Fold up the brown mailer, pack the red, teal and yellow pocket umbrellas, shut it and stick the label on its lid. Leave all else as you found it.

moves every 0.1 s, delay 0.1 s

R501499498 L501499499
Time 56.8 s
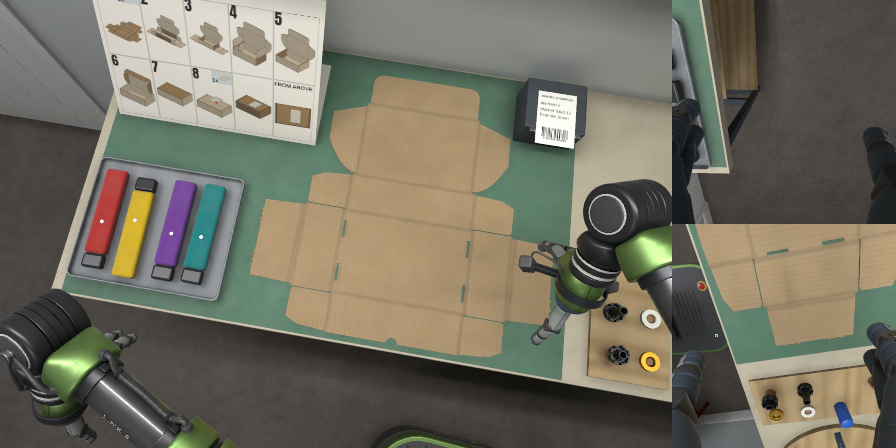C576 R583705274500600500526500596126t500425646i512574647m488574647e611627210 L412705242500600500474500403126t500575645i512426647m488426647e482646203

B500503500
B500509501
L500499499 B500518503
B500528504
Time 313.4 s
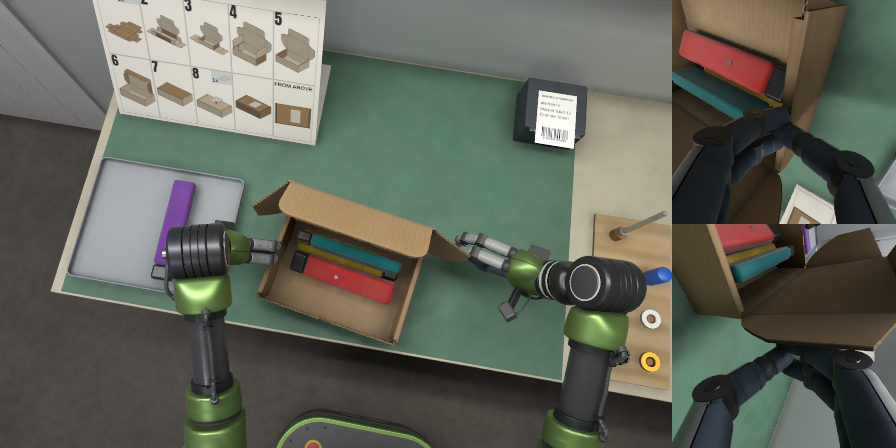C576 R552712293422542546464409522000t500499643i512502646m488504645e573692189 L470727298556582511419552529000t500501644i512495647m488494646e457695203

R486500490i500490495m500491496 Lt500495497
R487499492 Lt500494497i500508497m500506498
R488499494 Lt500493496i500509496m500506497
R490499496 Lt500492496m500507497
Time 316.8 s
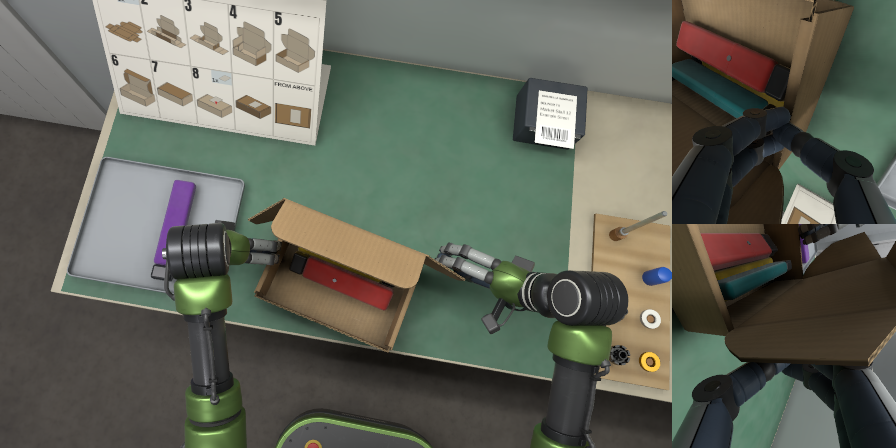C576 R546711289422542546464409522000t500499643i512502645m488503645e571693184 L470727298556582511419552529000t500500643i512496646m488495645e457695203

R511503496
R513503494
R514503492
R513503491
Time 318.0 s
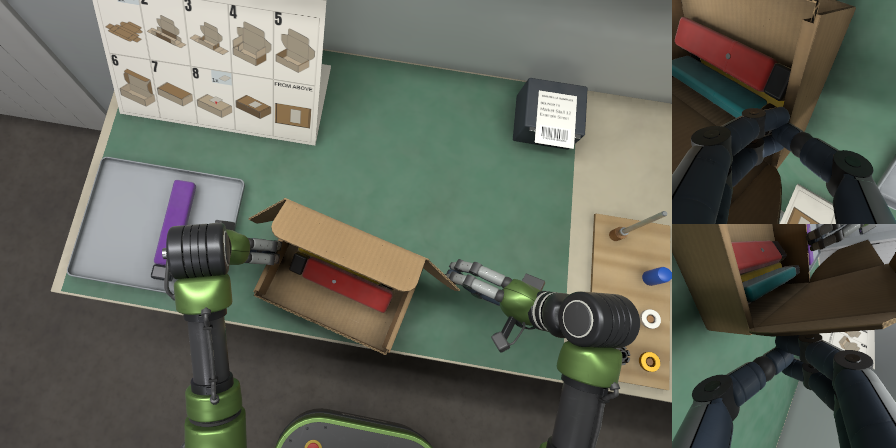C576 R549714282423542547464409523000t500499643i512502645m488503645e571695178 L470727298556582511419552529000t500499643i512495646m488495645e457695203

R487500497
R489499499
hold
hold
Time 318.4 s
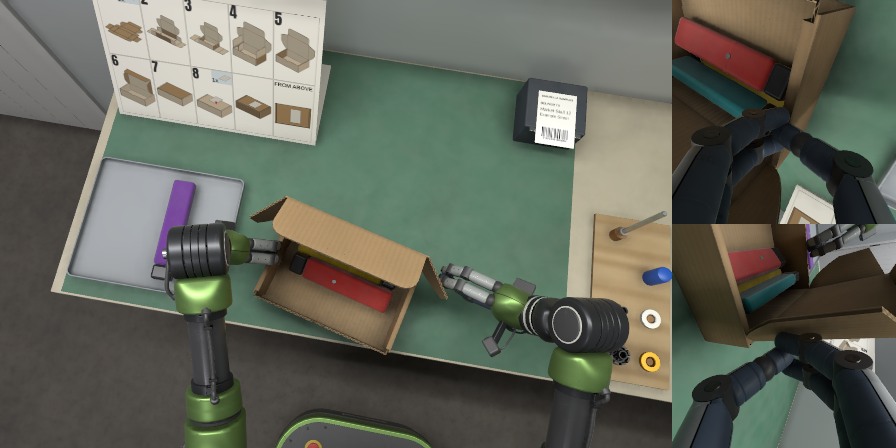C576 R546714281423543547464409523000t500499643i512502645m488503645e570696176 L470727298556582511419552529000t500499643i512495646m488495645e457695203

R497500500
hold
hold
R496499499
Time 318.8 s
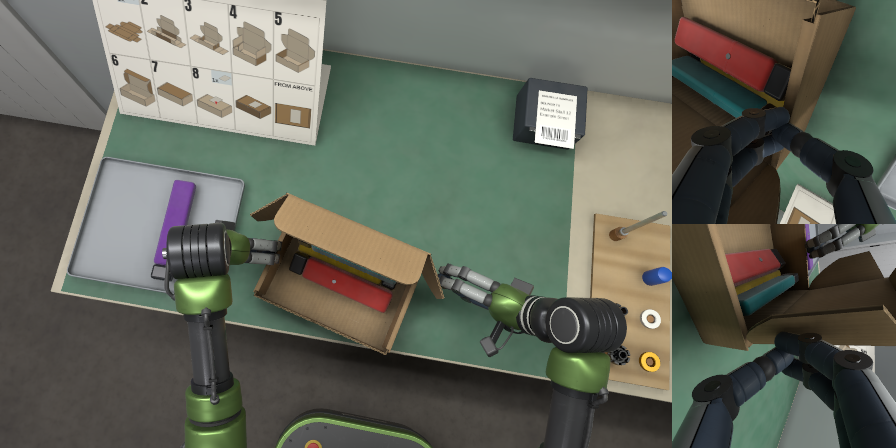C576 R545714281423542547464409523000t500499643i512502645m488503645e570696176 L470727298556582511419552529000t500499643i512495646m488495645e457695203

R494497498
R492494498
R490490499
R489487500
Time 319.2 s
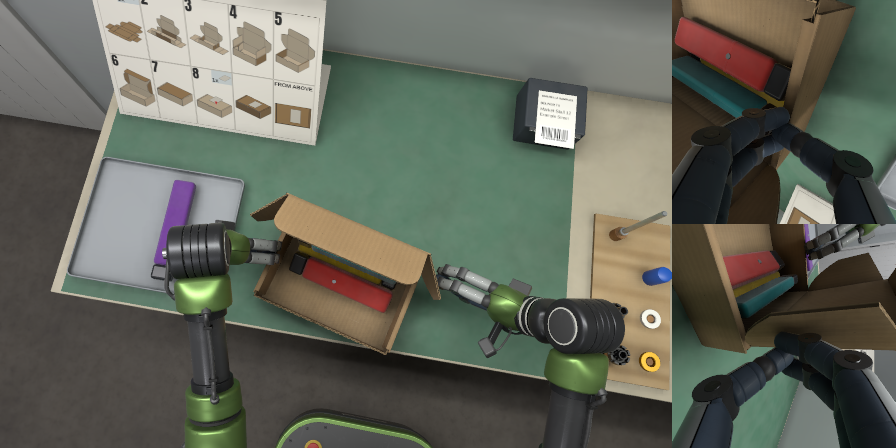C576 R544713281423543547464410523000t500499643i512501645m488503645e569696176 L470727298556582511419552529000t500499643i512495646m488495645e457695203

R489485502
R489484504
R489483505
R490483506i500491496
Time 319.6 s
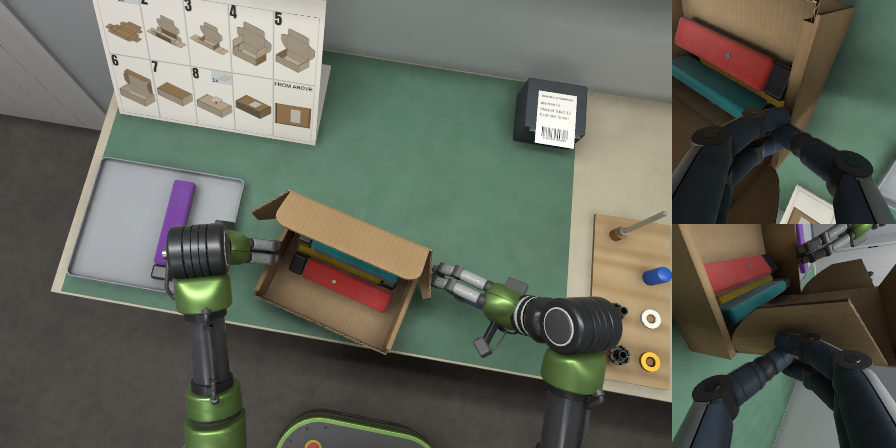C576 R541709281423543547464410523000t500499643i512501645m488503645e569695177 L470727298556582511419552529000t500499643i512495646m488495645e457695203

R491484506
R491486505m500492496
R491488505
R493491504
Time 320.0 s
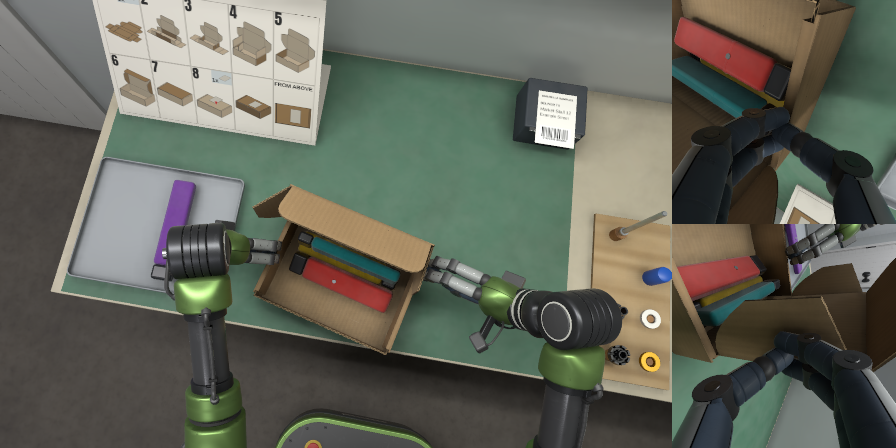C576 R539704283423543547464410523000t500499643i512501645m488503645e569695180 L470727298556582511419552529000t500499643i512495646m488495645e457695203

R495493504
hold
hold
hold
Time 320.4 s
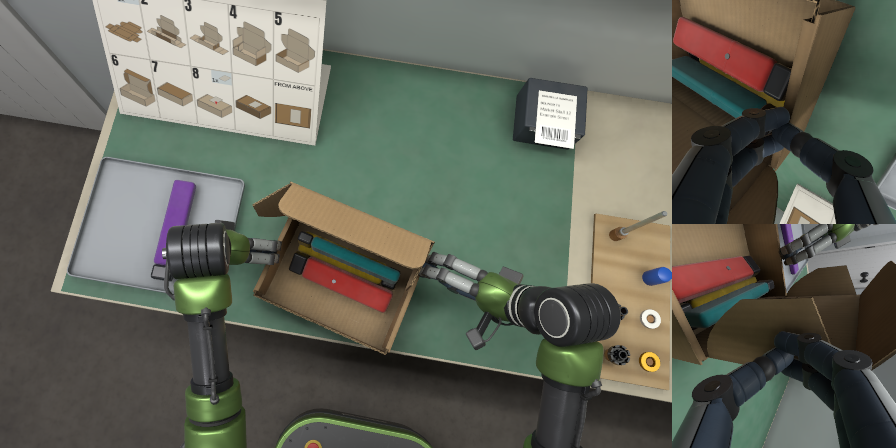C576 R537702284423543547464410523000t500499643i512501645m488503645e568694182 L470727298556582511419552529000t500499643i512496646m488495645e457695203

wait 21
L501502498
L500497498500499500500
L496490500499497497500
R498499500 L491484501498495494500i500512495
L484479503497493490500t500494496i500509496m500506497
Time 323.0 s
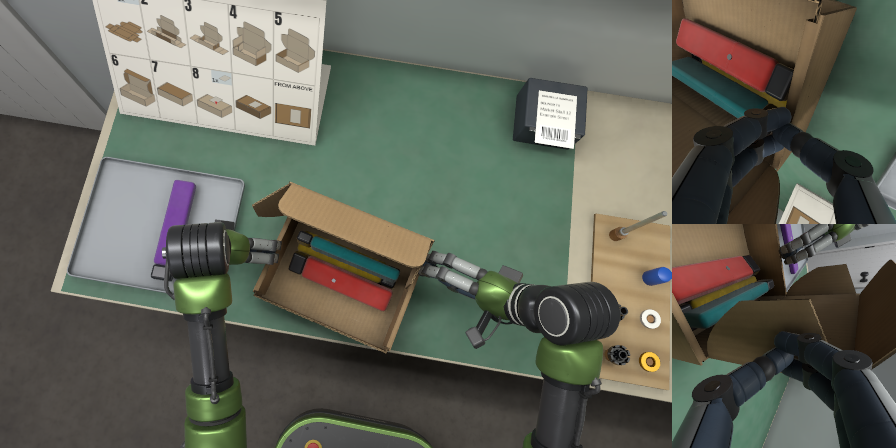C576 R537702284423543547464410523000t500499643i512501645m488503645e568694182 L470726298557582511419552528000t500500643i512497646m488495645e457695203

L480479505496491487500i500508496
L479479506495490485500t500493496i500509496m500507497
L480478507495489485500t500489494i500511495m500509496
L482478511495489485500
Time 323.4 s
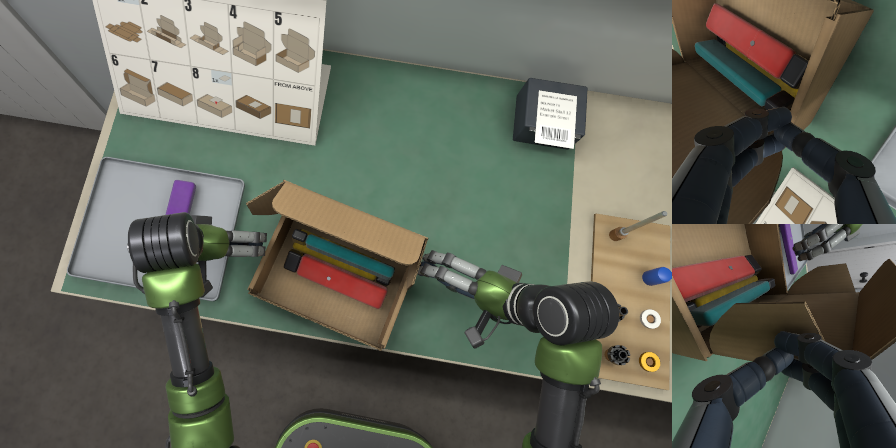C576 R537701284423542547464409523000t500499643i512501645m488503645e568694182 L465719300566574514425564518000t500501643i512497646m488495645e454693207

L484478514495489485500
L487478517495489484500t500490494i500510495m500508496
L488477519495489484500
L490477520495489484500
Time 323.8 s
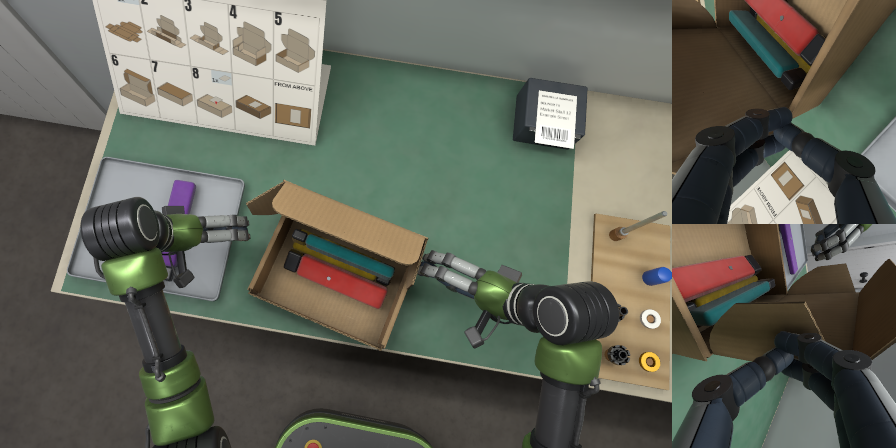C576 R537701284423542547464409523000t500499643i512501645m488503645e568694182 L459712304576562519436577504000t500501643i512498646m488496645e449691214

L494478522495489485500t500489494i500511495m500509496
L501481524495490486500
L509485525496492488500
L515489522497494491500
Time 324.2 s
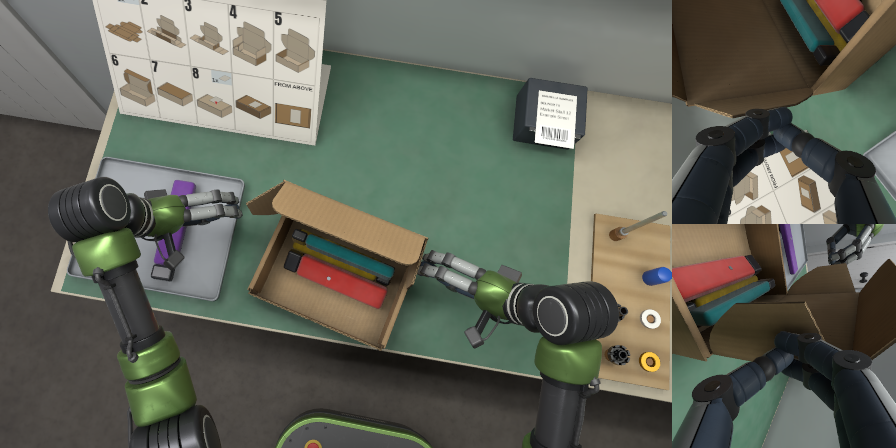C576 R537701284423542547464409523000t500499643i512501645m488503645e568694182 L457704312583549526451587492000t500501643i512498646m488496645e445687221

L519493517498496494500
L519496511
L517498506
hold
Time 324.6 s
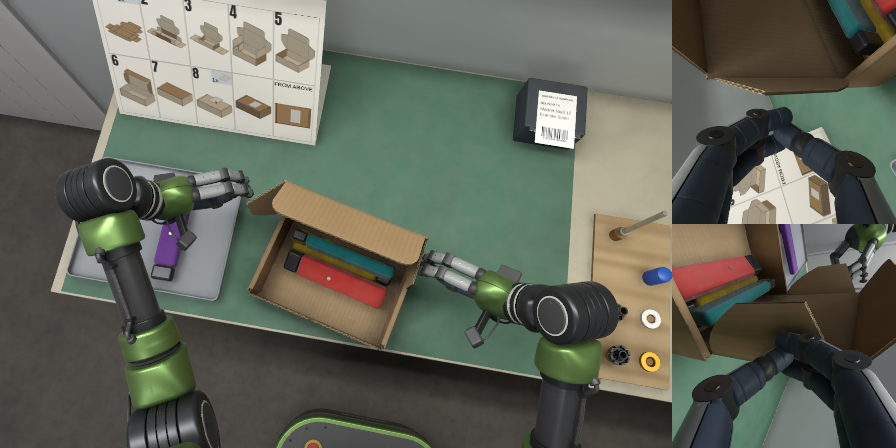C576 R537701284423542547464409523000t500499643i512501645m488503645e568694182 L463702319586543529459590486000t500501643i512498646m488496645e445685225

L505499501
hold
L501499499
hold
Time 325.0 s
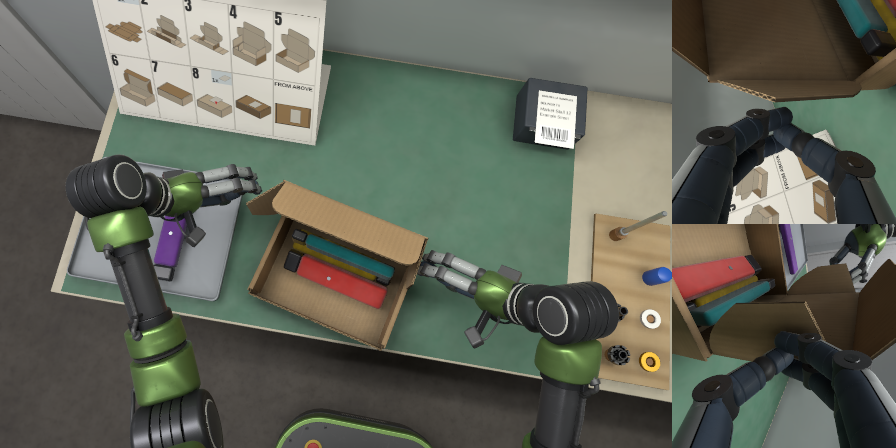C576 R537701284423542547464409523000t500499643i512501645m488503645e568694182 L465701320586543529460590486000t500501643i512498646m488496645e446684226

hold
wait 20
L498500495
L496500492
L495500489500499500500
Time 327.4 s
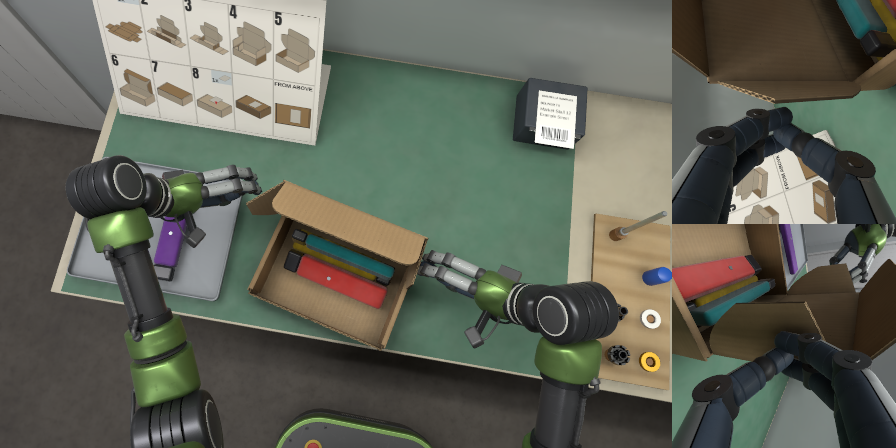C576 R537701284423542547464409523000t500499643i512501645m488503645e568694182 L465702319586543529460590486000t500501643i512498646m488496645e446685225

L495500489
L499501489
L502501489
L506501489
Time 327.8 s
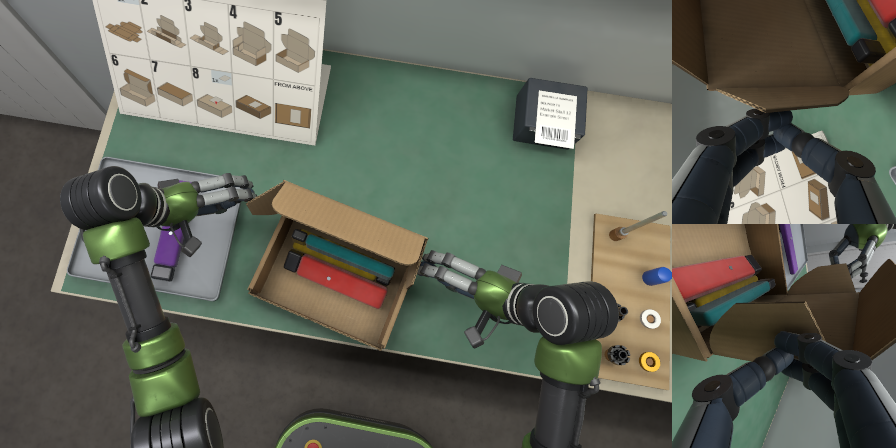C576 R537701284423542547464409523000t500499643i512501645m488503645e568694182 L464702316585543530460590486000t500501643i512498646m488496645e446686222

R499499499 L508500488
R498500499 L509499488
R497500499 L510499488i500510495m500508496
R496500500 L511499490
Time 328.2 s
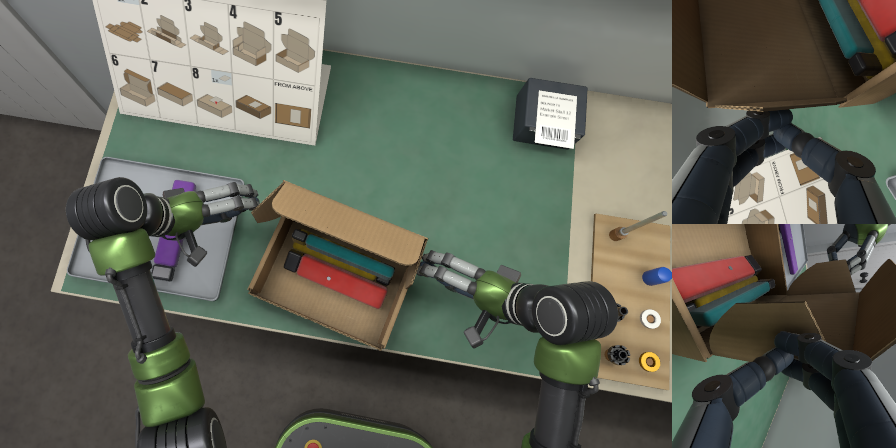C576 R536701284423542547464409523000t500499643i512501645m488503645e568694182 L466702312585543530460590486000t500501643i512498646m488496645e447688219

R495500500 L511499491
R495499501 L511499493
R495499501 L510499494i500510495
R495499501 L508499496
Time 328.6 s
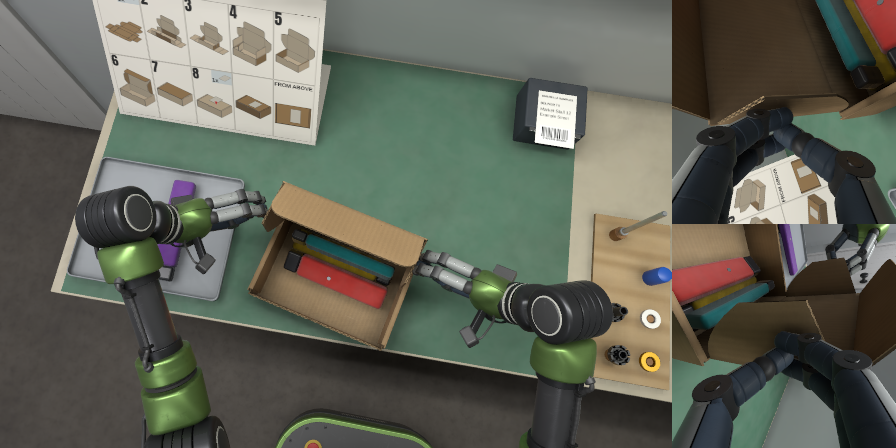C576 R535702285423543547464409523000t500499643i512501645m488503645e568694182 L469702310585543530460590486000t500501643i512498646m488496645e449690216

R496499501 L506499497
L504499497
L503500498
hold
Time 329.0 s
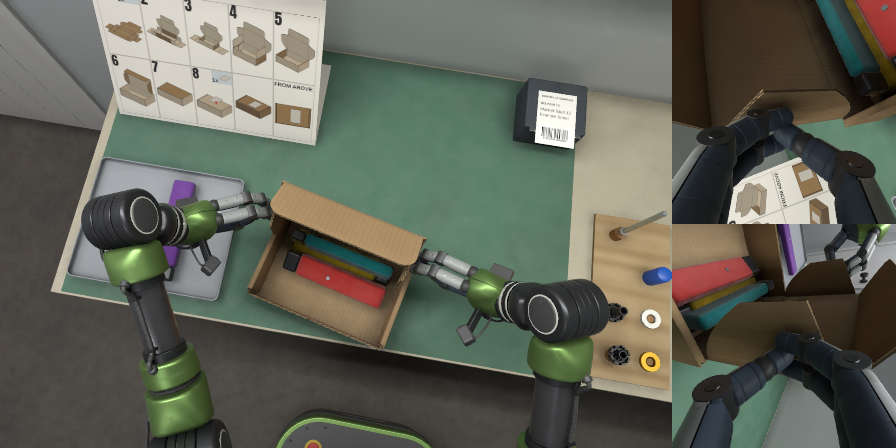C576 R534701285423543547464410523000t500499643i512501645m488503645e568694182 L471702309585543530460590486000t500501643i512498646m488496645e450690215

hold
hold
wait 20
R498501498 L499500497
R497502497 L498502495
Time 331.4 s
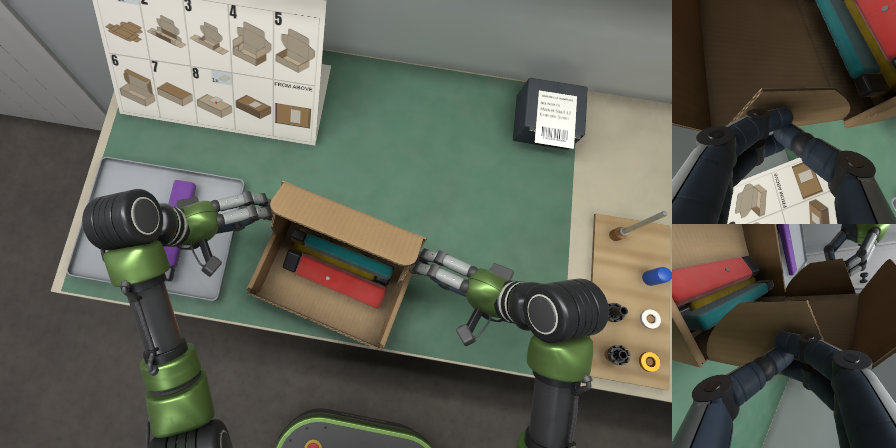C576 R534701285423543547464409523000t500499643i512501645m488503645e568694182 L471702309585543530460590486000t500501643i512498646m488496645e450690215

R497504494 L497504492
R496506491 L496506490
R495508489 L496508488
R494510487 L495510487
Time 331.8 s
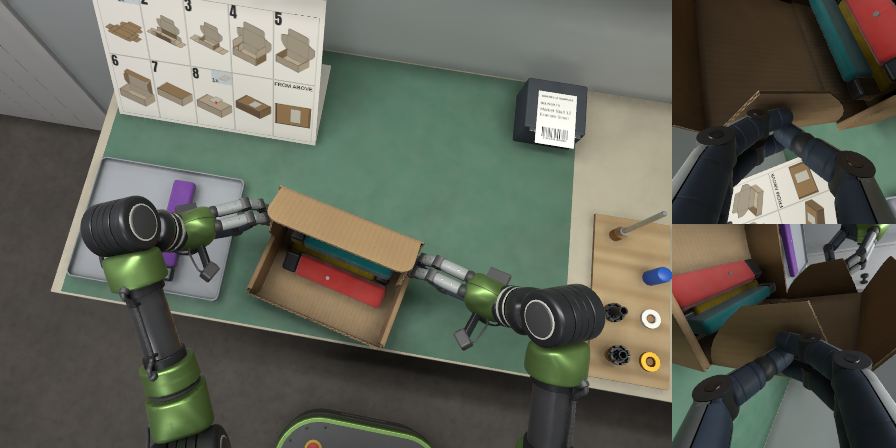C576 R533703283423542547464409523000t500499643i512502645m488503645e567695181 L470704307585543530460590486000t500501643i512498646m488496645e450691213

R494512486 L495511486
R494514486 L495512487
R495515487 L496514488
R496515488 L497515489
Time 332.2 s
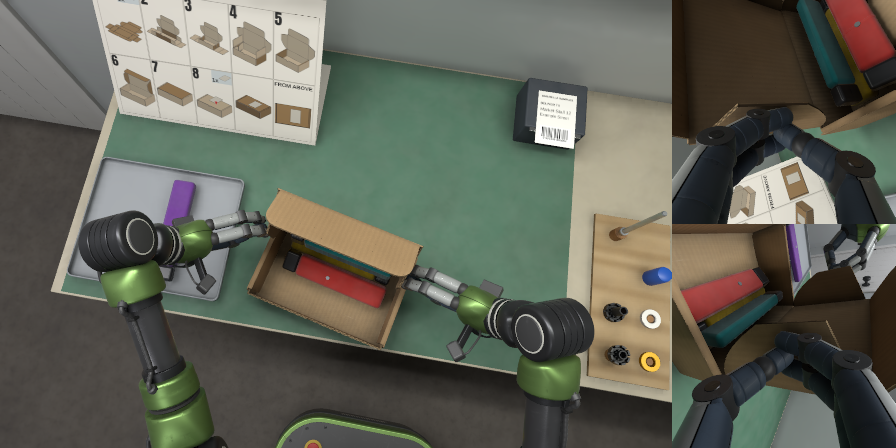C576 R531707279423542547464409523000t500499643i512502645m488503645e567696176 L468708303585543530460590486000t500501643i512498646m488496645e450692209

R498510491 L498510492
R499505495
L500501498t500491496i500508496m500507497
Lt500493497i500507497m500505498
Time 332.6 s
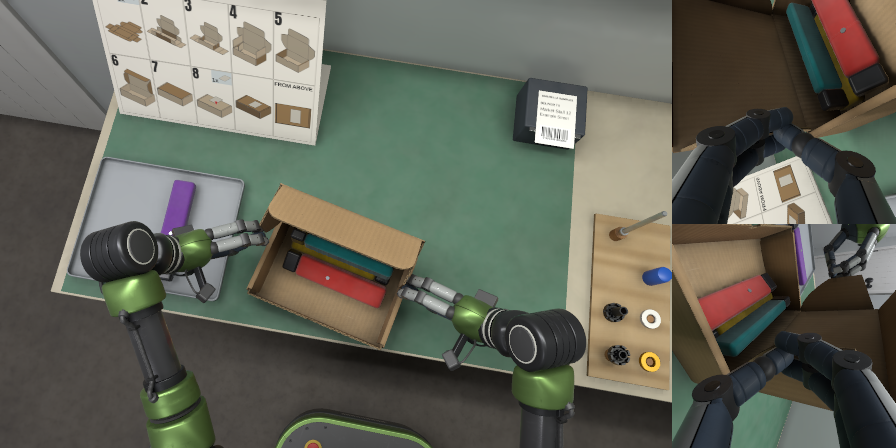C576 R530711276423542547464409523000t500499643i512502646m488503645e567697172 L467711300585543530460590486000t500501643i512498646m488496645e450694206

R500500499 Lt500491496i500508496m500507497
Lt500494497i500506497m500504498
Lt500498499i500503498m500501499
hold
Lt500496498i500505498m500503499
Lt500494497i500507497m500505498
Lt500493496i500508496m500506498
Lt500491495i500509496m500507497
Lt500493496i500508496m500506497
Lt500497499i500504498m500502499
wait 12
R503498498 L497499501
R506497497 L492499503
R510496497 L486498506t500496498i500505498m500503499
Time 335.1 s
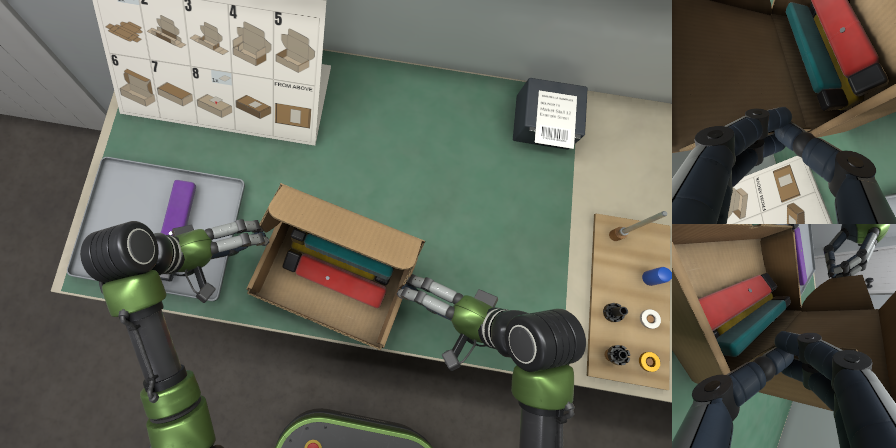C576 R530711276423542547464409523000t500499643i512502646m488503645e567697171 L467711300585543530460590486000t500502644i512497646m488495645e450693206

R512495497500501500500 L483497508t500494497i500506497m500505498
R516493498500503500500 L482494513t500493497i500507497m500506498
R518491499500505500500 L482491517t500491496i500509496m500507497
R519490500500507500500 L485488521t500491495m500508497
